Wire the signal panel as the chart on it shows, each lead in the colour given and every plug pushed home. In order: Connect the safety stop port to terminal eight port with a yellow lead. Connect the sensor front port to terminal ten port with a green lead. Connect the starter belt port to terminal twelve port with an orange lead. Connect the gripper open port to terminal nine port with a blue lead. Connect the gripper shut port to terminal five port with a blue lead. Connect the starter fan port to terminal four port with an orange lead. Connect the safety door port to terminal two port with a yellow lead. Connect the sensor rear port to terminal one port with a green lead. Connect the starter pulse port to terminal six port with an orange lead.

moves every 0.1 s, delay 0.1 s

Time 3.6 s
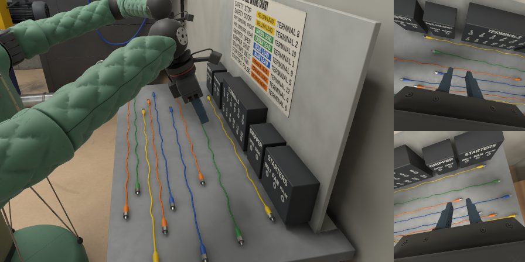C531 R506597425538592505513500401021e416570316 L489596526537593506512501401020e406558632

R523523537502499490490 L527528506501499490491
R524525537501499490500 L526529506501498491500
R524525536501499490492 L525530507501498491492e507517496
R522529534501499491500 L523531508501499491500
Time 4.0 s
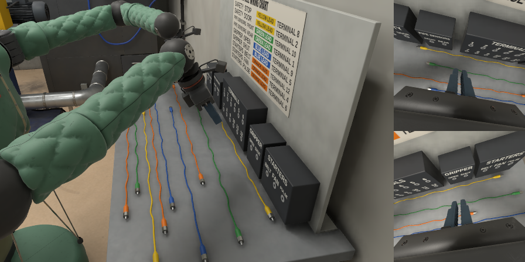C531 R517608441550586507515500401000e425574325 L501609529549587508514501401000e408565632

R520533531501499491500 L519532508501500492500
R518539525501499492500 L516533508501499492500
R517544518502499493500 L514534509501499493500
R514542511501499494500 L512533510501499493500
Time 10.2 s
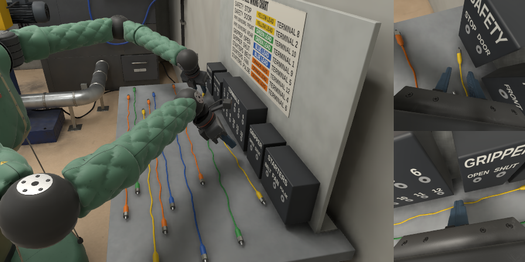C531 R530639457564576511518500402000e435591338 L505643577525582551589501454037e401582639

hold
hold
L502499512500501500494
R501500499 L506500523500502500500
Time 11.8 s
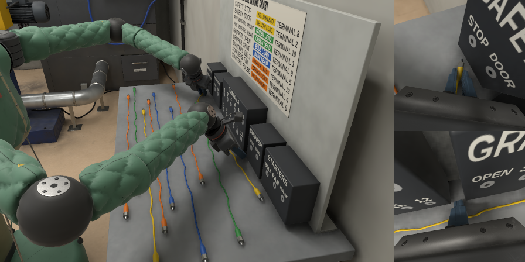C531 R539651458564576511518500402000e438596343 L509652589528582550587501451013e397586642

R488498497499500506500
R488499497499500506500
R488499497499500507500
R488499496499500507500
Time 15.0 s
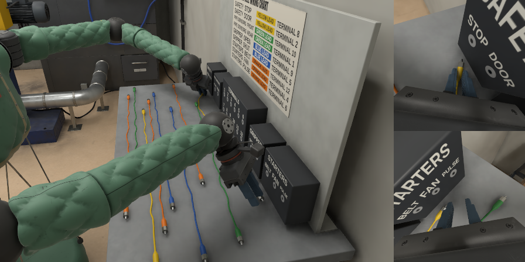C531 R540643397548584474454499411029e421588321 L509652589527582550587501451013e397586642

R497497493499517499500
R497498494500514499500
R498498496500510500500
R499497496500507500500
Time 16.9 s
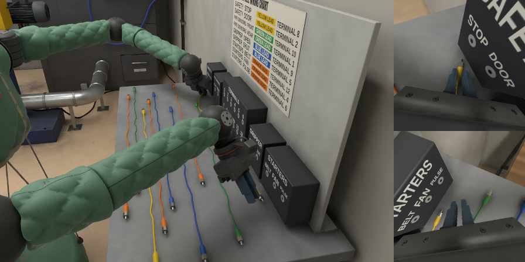C531 R536638393545582465440499420002e421587321 L509652589528582550587501451013e397586642

R488488514499483498500
R490493520499483498500
R493496522499482498500
R497500523499482498500
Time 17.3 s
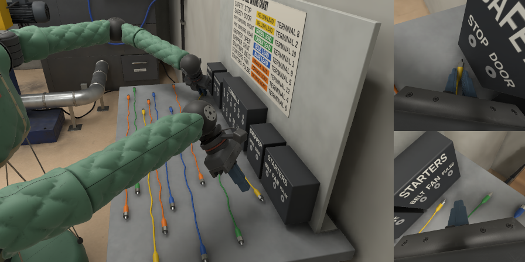C531 R532633398555580476461500408000e416585316 L509652589527582550587501451013e397586642

R500503524500482498500e504502504
R503505524500482497500
R505505525500482497500
R505507524500483498500
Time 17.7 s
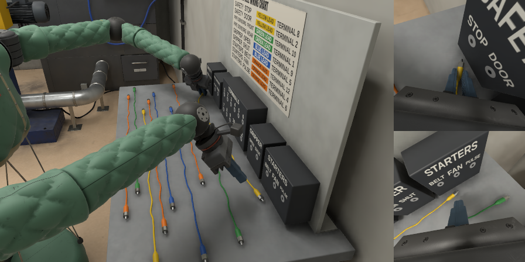C531 R532634408562578491487499401000e416585315 L509652589528582550587501451013e397585642

R505505525500483498500
R504506523500485498500
R505507519500488498500
R511512512501493499500
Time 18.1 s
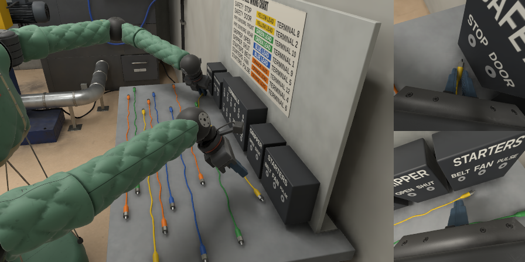C531 R534638419564576506511499401000e417588317 L509652589527582550587501451013e397585642

R517517506
R517518504500499500500
R513516503
R509513501
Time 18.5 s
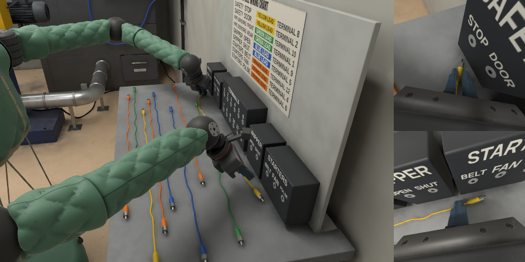C531 R541645423564576511518499402000e421591321 L509652589527582550587501451013e397585642

R506510502
R504508502
R501505501
R499502500
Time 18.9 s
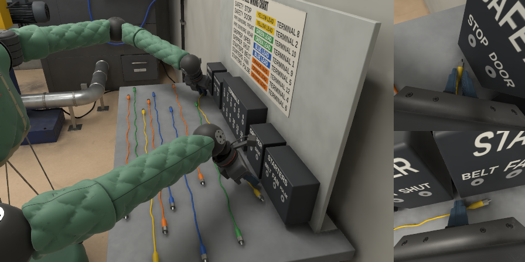C531 R544650423564576511518499402000e423593323 L509652589528582550587501451013e397585642

R497500500
R496498499500500501500
R494498499499500503500
R494498499499500505500
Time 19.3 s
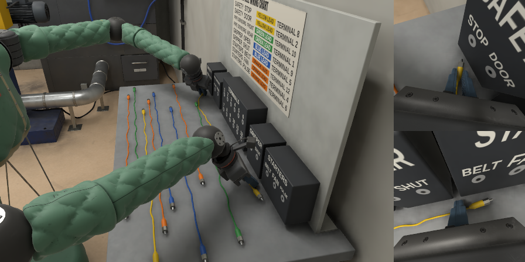C531 R543651423564576511518499402000e423594323 L509652589528582550587501451013e397585642

R493499499499500505500
R493498498499500505500
R493498498499500505500
R493498499500500505500
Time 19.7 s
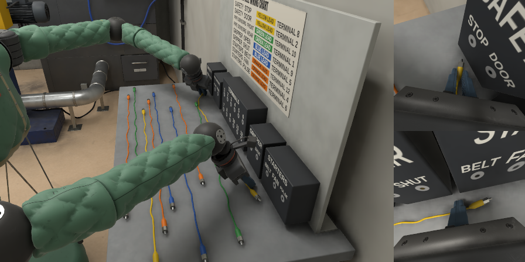C531 R541651423558581510518499402000e423592323 L509652589527582550587501451013e397585642

R493498499499500505500e506497506
R493498498499500504500e506497506
R494498499499500504500e506498506
R496495499 Le505500496
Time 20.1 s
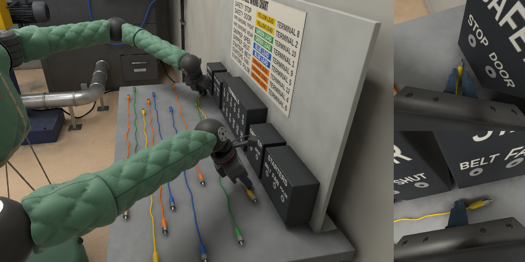C531 R538651422553584509518499402000e423590323 L509652589528582550587501451013e397586642

R499491500500501501500
R499487500500505500500
R497487499500510499514
R496483498500515499506
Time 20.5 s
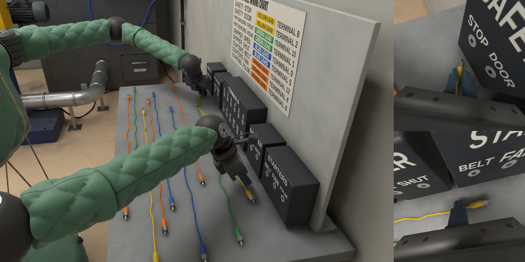C531 R538649422551586507515499401000e424588324 L509652589528582550587501451013e397585642

R495485496500518499510
R497489494500518499500
R499495491499518499506
R500497490499519499500
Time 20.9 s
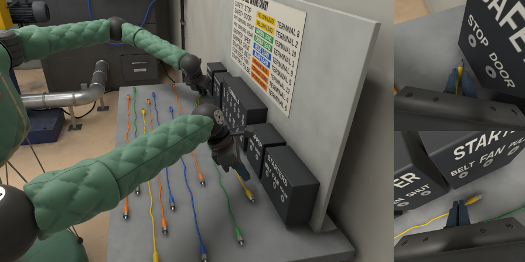C531 R537643420552585495491499400004e426586325 L509652589528582550587501451013e397585642

R499498490499519498507
R499498490500519499500
R499498490500519499507
R498497490499518499500
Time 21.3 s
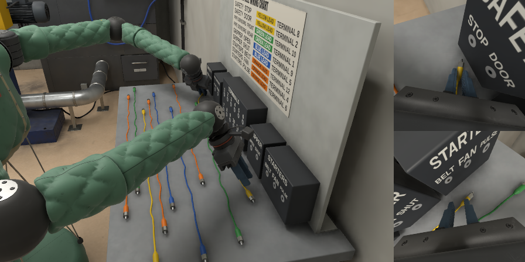C531 R537643416550584479463499407023e428586328 L509652589527582550587501451013e397585642

R498498489499518499505
R498498489499517499500
R498498492499514499500
R498498495500510499500
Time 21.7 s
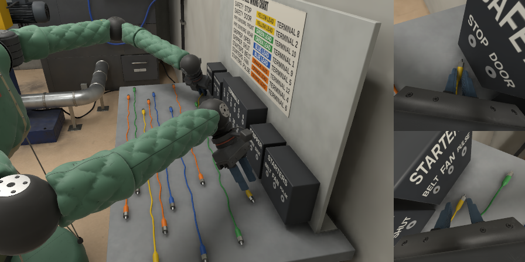C531 R537643411544583466440499420035e431586332 L509652589528582550587501451013e397585642

R499498496500507499500
hold
R499498499500501500505
hold
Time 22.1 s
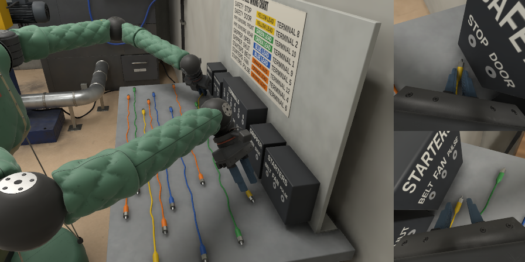C531 R537642410541583461432500427035e432587333 L509652589528582550587501451013e397585642

hold
hold
R499498500500500500497
hold
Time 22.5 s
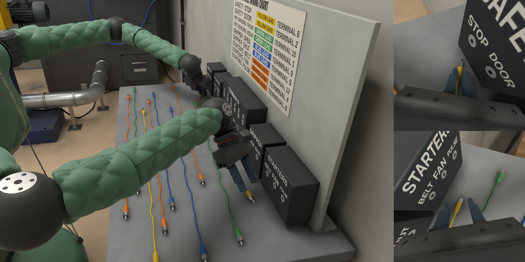C531 R537642410541583461432499427040e432587333 L509652589528582550587501451013e397585642

hold
R499499499
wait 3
R500503500502497502505
R502509500504495505504
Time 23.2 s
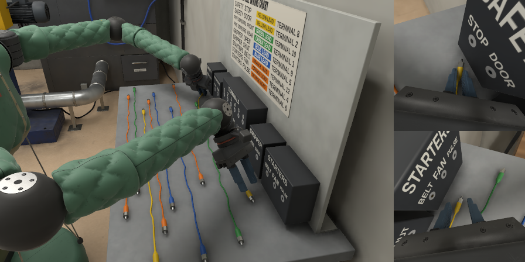C531 R537642410541583461432499427037e432587333 L509652589528582550587501451013e397585642

R503516499505495505500
R503519499504496503500
R502517499502498502500
R501512500
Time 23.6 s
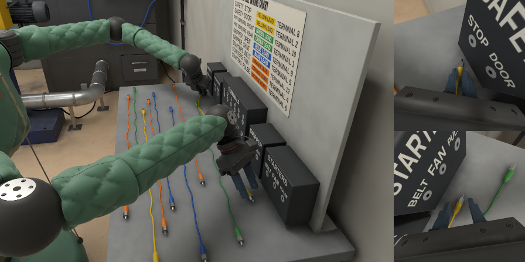C531 R538649410538587469437500423041e431589332 L509652589527582550587501451013e397585642

hold
hold
R498501500500500500460
hold
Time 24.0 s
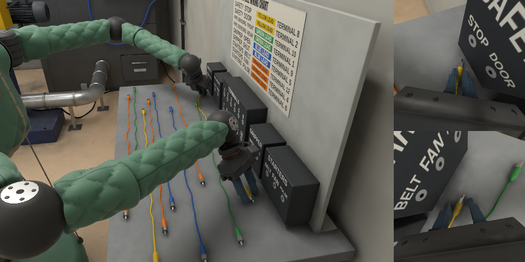C531 R539652410537588469437499422041e432591333 L509652589528582550587501451013e397585642

hold
hold
hold
hold
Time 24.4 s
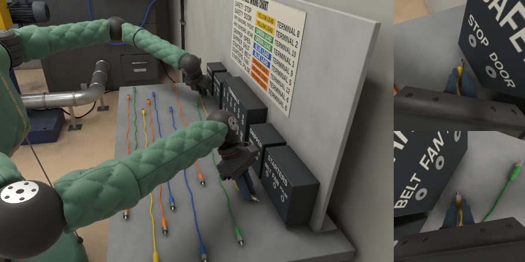C531 R538652410537587469437499422013e432591333 L509652589528582550587501451013e397585642

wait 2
R493488500500497500500 L497495499501503500500
R485474502500493500500 L495492498501506500500
R478460505500491499500 L492488497500508500500
R474456512500489499500 L491486497500510499500
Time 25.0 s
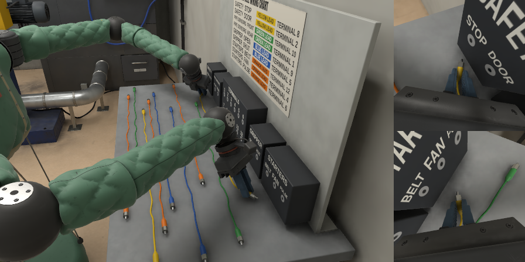C531 R536648410539588471441499419013e430589330 L508651588529582549585501447013e396584643

R477463527500487500500 L490485496500511499500
R482474542500487500500 L490486496500512500500
R488488552499488500500 L491487495500512501500
R490495558499488500500 L491487495500512500500
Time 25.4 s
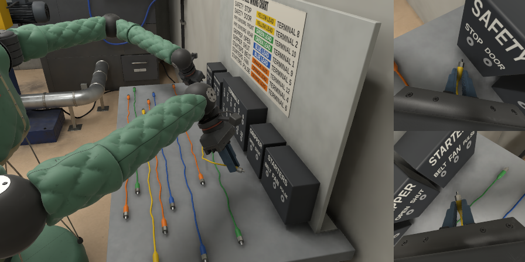C531 R526633421544587478456500410013e429583329 L504645587537582544576501434013e390582648

R490498558500488500500e524499532 L490486495500512500500
R490497555501489500500 L488485495500512500500
R489497555501489499500 L488484495500512500500
R490499555500488499500 L489484495500512500500
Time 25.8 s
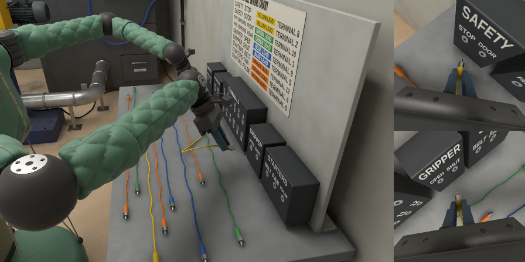C531 R522632445547587486472499404013e437582340 L500640585544582537562501422013e384580652

R491500553500488500500 L490485495500512500500
R491499553500489500500 L491485496500512500500
R491500554501489500500 L492487498500512500500
R491500555501488499500 L494488501500511500500
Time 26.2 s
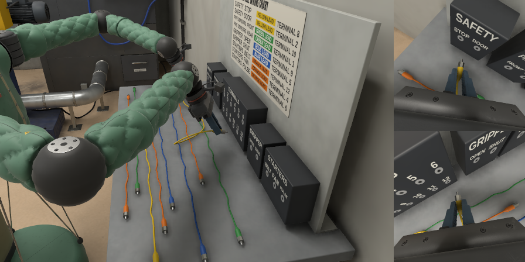C531 R518632469549587493489499401013e445582354 L496634583550582528548501412013e377579655

R490499556500488499500 L495492505500511500500
R490498557500489500500 L496496509500512500500e487499506
R489498557500489500500 L498500513499511500500
R490502554501489499500 L501501513499509500500
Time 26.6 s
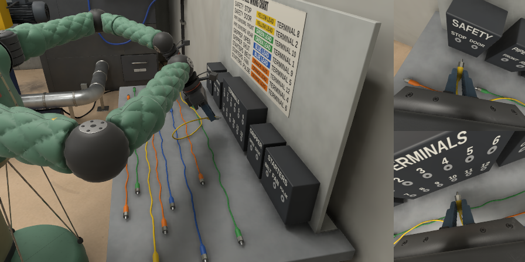C531 R515632494550587502506499400013e452582370 L494632586554582519532501405013e369578659

R497513544501492499500 L505503510500508500500
R505521530501495500500 L508503508501507500500
R508520516 L507504505500505500500
R506513507 L504502503
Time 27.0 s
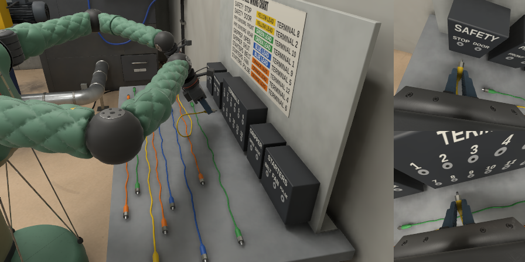C531 R513637513550586508517499402013e456585384 L496633591556582512520501402013e365579661

R501505502 L500499500500501499500
hold
hold
hold
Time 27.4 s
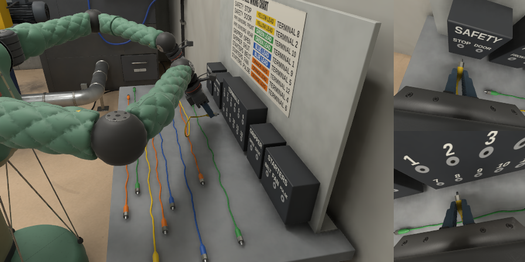C531 R515642515550586509518500402013e456587386 L497634592557582511518501402013e364579661

L500499499
hold
hold
hold
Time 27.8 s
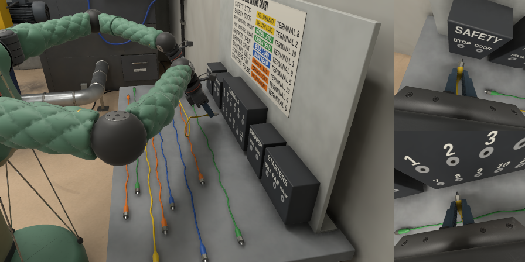C531 R515642515550586509518500402013e456587386 L497635592557582511518501402013e364579661

hold
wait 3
R505499497 L506499503
R511499494500500499500 L512500507501501501500
R512498494 L514500508
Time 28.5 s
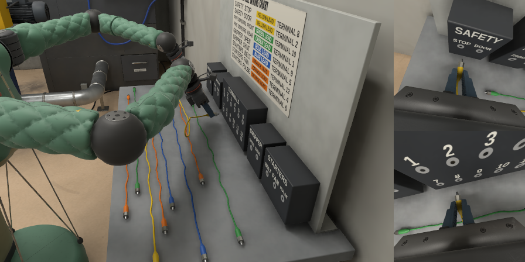C531 R516641515550586509518500402013e456587386 L498635593557582511518501402013e365579661

R510497497 L512499505
R509497500 L509499504
R508498501 L508498502
R508498501 L508498501
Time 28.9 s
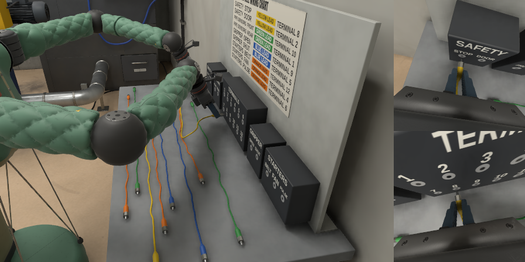C531 R521641514550586509518500402013e456587386 L504636596556582511517501401013e368579660

R508498500500500500500 L508498500
R508498501 L510498501
R509498501 L511499501
R508498501 L509499501
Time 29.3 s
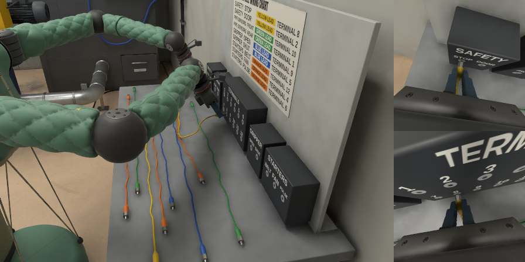C531 R524641514549587508518499402013e457587388 L506635597555583511517502401013e370580659

L505499500
R501498500 L502499500
R498498499 L500499499
L499499499
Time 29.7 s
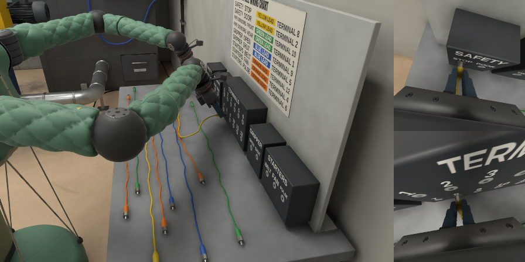C531 R525641514549587508518499402013e457587389 L507635597555583511517502401013e371580658

R498498499
hold
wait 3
R497498498
hold
